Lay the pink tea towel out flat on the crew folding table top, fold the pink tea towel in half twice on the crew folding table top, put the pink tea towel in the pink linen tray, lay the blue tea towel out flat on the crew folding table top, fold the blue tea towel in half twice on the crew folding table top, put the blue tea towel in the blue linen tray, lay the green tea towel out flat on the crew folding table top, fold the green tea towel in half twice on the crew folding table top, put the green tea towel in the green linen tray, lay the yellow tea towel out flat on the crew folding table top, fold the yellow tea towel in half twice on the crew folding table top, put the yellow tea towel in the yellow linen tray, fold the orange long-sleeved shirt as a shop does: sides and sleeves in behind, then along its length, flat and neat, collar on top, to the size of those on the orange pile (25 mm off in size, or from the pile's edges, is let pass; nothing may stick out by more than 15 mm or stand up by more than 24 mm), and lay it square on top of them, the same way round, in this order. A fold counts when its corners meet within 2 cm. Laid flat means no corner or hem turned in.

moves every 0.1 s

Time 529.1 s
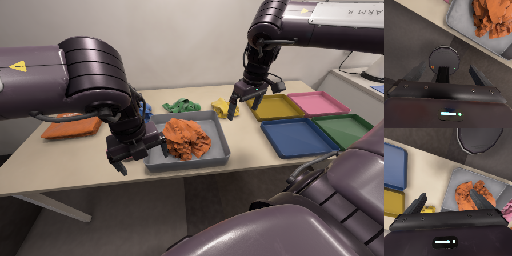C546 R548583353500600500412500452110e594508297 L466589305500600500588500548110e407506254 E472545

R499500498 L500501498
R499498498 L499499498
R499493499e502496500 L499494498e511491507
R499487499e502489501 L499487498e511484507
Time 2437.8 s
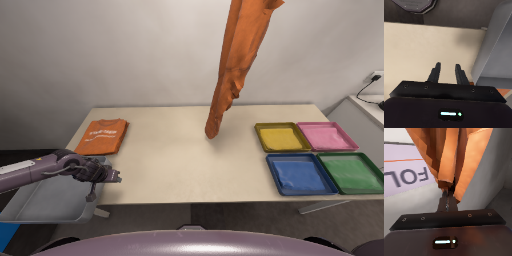C549 R543447386432500574426500432003e591503282 L404670312500599517400500500036e367556252 E500549

E482439
E474409
E470394
E471397
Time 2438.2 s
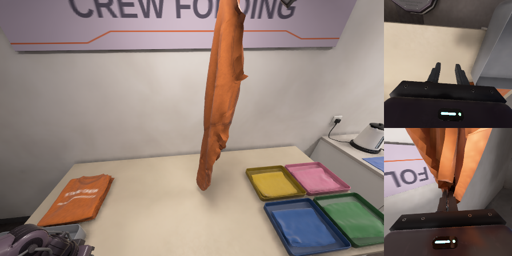C527 R526455385425500566434500425003e585510287 L396677296498599517401500489036e366563233 E494528

E477420
hold
hold
hold
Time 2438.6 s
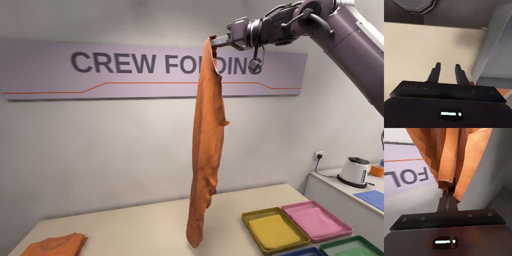C515 R516459385421500561439500421003e581515290 L391682288497599517402500483036e366568223 E490515

hold
hold
hold
hold
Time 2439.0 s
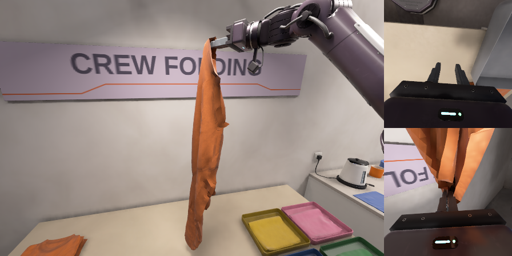C515 R516459385421500561439500421003e581515291 L391682288497599517402500482036e366568223 E490515

hold
hold
hold
hold
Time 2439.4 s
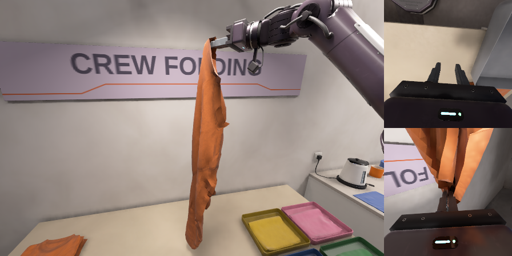C515 R516459385421500561439500421003e581515291 L391682288497599517402500482036e366568223 E490515

hold
hold
hold
hold
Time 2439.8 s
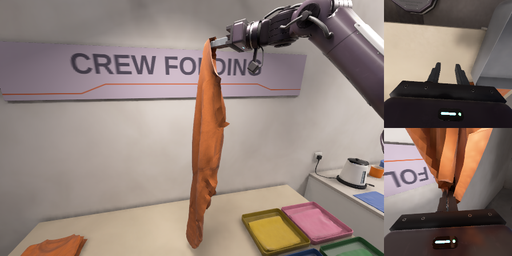C515 R516459385421500561439500421003e581515291 L391682288497599517402500482036e366568223 E490515

hold
hold
hold
hold
hold
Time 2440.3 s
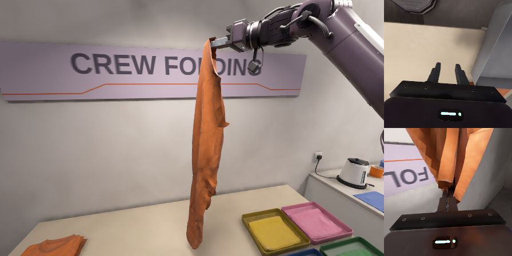C515 R516459385421500561439500421003e581515291 L391682288497599517402500482036e366568223 E490515

hold
hold
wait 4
R497500498500501500500 L500495500502500500500
R495500499500503500500 L501487501504500501500
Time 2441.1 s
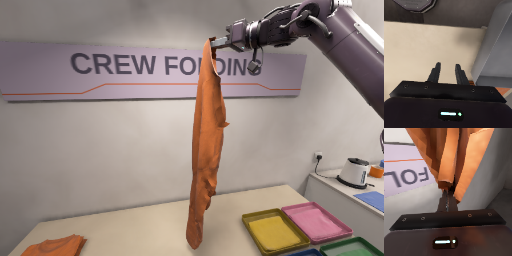C515 R515459386422500562438500422003e581515290 L392680289497598519402500483036e365568221 E490515

R491499500500505500500 L503474503506500501500
R489499500501507500500 L504462505509499501500
R487499500501509500500 L505455507511499501500
R487500501500510501500 L505453507511499502500
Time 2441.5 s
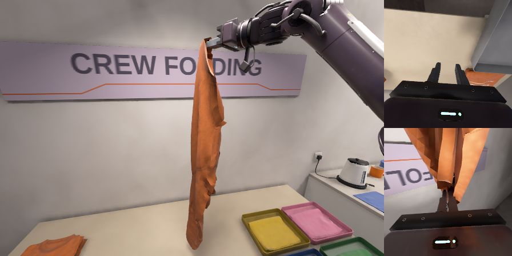C515 R512459387428500569431500428003e580515291 L394665291495595530402500482036e366565210 E490515

R487500501500510501500 L505452508511499502500
R487501502500509500500 L506453509511499501500
R488500502500508500500 L505459507510498500500
R490500501501507500500 L504466506508496498500
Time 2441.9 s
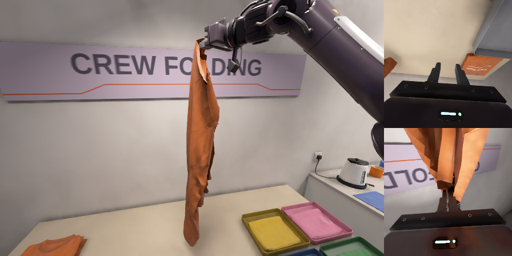C515 R506459389439500579421500439003e577513291 L397642296492588546402502479036e369563198 E490515

R493500500501505500500 L504477505504493495500
R495500499500504500500 L504487505500491492500
R496500499 L504493505499490490500
R496500499500502500500 L504495505499489489500
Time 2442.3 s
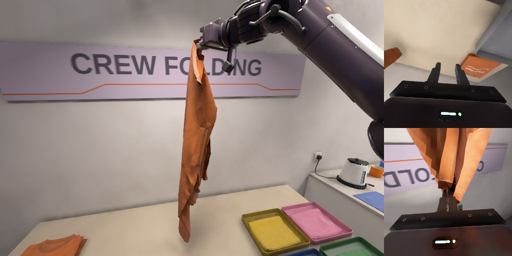C515 R505459389443500582418500443003e575512291 L399636298495588547406512468036e369563198 E490515

R497500499 L504495504498489489500
R497499498501502500500 L504494504498489489500
L504494504498489489500
R497499498500502500500 L504495504498489489500
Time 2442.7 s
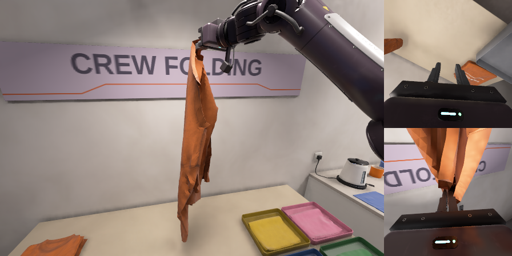C515 R505459390445500583417500445003e575512291 L402633301503590544418527450036e368563202 E490515

R497499498500502500500 L504495504498489489500
R495500498501502500500 L504495504499489489504
R495500498501502501500 L504495504499489489500
R496500498500502501500 L504495504498489489500
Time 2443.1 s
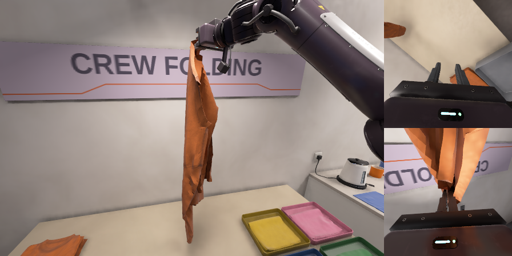C515 R503459390448500585415500448003e574511291 L404630303511590543433538436036e367563204 E490515

R497499498 L504495504498489489500
R497499498500502500500 L504494504498489489497
R497500498 L504494504499489489500
R496500498501502500500 L504494504499489489500
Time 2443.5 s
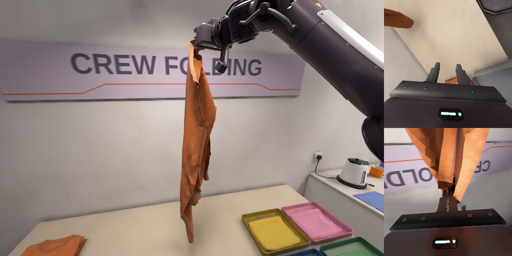C515 R503460390450500586414500450003e573511291 L406627306518588543452546425040e367563205 E490515

R496500498501502500500 L504494505498489489500
R496499498500502500500 L504494506498489489500
R497499499500502500500 L504495505499489489500
R496499499 L504494504499489489500
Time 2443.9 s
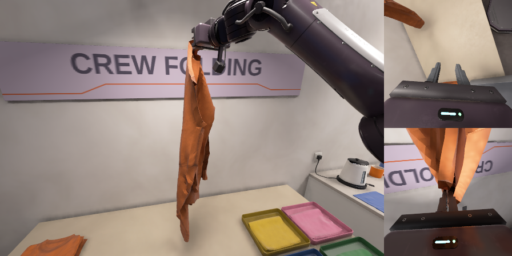C515 R502460391452500588412500452003e571510290 L409624309525586545474550418037e367562206 E490515

R497500498501502500500 L503494504498489489500
R497500498 L503494504498490490500
R498500498500501500500 L502497502499494494500
hold
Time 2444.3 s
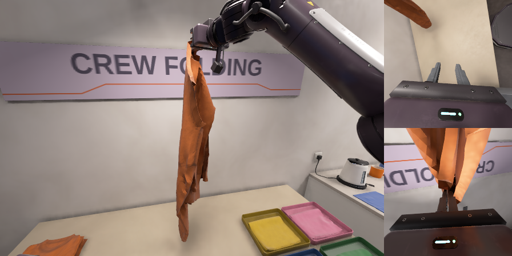C515 R501460391454500589411500454003e571510291 L410622311530584546490551414037e367562206 E490515

hold
hold
hold
R498499497
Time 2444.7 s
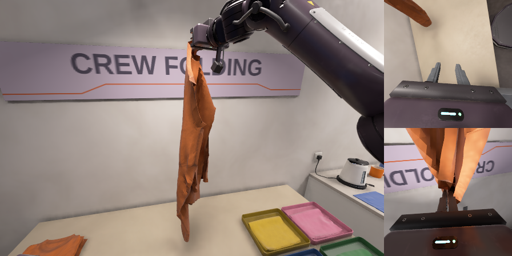C515 R501460391454500589411500454003e570510291 L410622311530584546490551414037e367562206 E490515

R497499497 L498501499
R496499497 L497502499
R497499497
L499501498
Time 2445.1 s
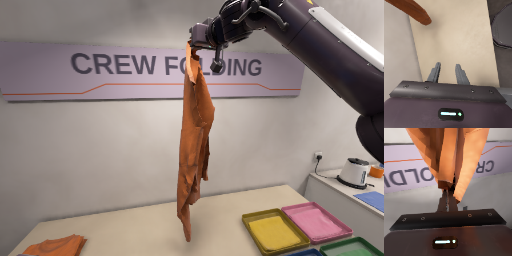C515 R501459391454500589411500454003e570509290 L410622311530584546490551414037e367562206 E490515

hold
hold
R498499498 L501498501500495495500
R496499498501502500500 L503494504499490491504
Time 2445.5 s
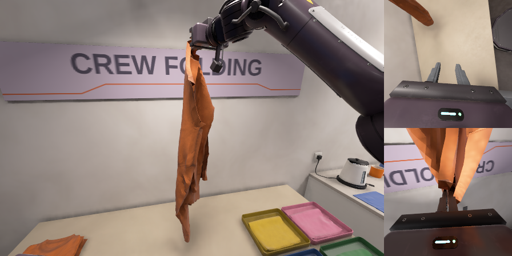C515 R501459391454500589411500454003e570509290 L411621311531582547497551414037e367562206 E490515

R496499499 L504493505498489489500
R496500499500502500500 L504494506498489489500
R497500499500502501500 L503494506498489489500
R496500499500502501500 L503494506499489489497
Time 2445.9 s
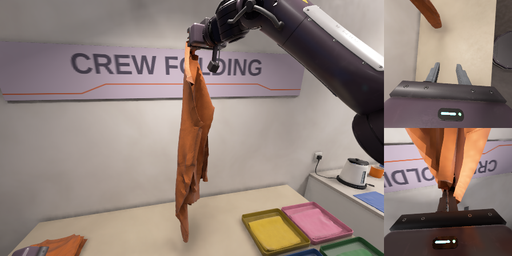C515 R500459391457500590410500457003e568509290 L413617315536578551520547414041e367562206 E490515

R496500498500502500500 L503493505499489489500
L504493505498489489500
R496499497501502500500 L504493506498489489500
L503494506499489489500
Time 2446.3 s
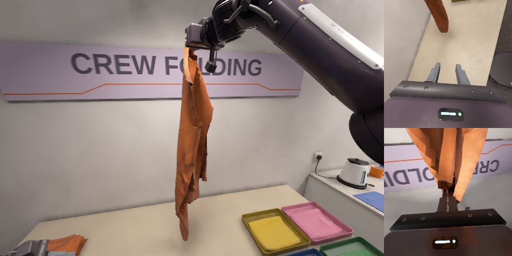C515 R499459391459500591409500459003e567508290 L415614318539574554539540417038e367562206 E490515

R497499499500502500500 L503494505499489489500
R497499499500502500500 L503493504499489489500
R496499498501502500500 L503493505498489489504
R496499498501502500500 L503493505498489489500
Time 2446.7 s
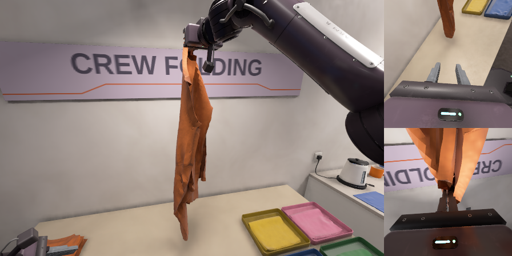C515 R498459392462500592408500462003e565508290 L417611320542569560558530425038e367562204 E490515

L503493505499489489500
R497500498500502500500 L502494505499489490500
R497500498 L502494505498489490500
R496499498500502500500 L502493505498489489500
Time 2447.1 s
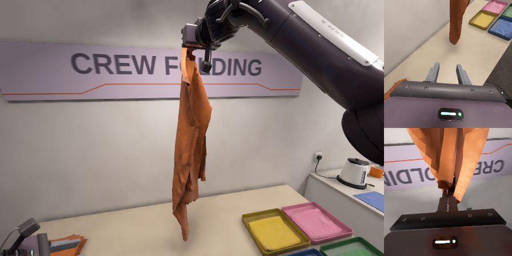C515 R498459392464501593407500464003e564507290 L418607324541563566576516437042e367562204 E490515

R496499498501502501500 L502493505499489489500
R496499498501502501500 L503493505499490489500
R498500498500503500500 L507490507500491490503
R497500498500505500500 L512485510502493491500
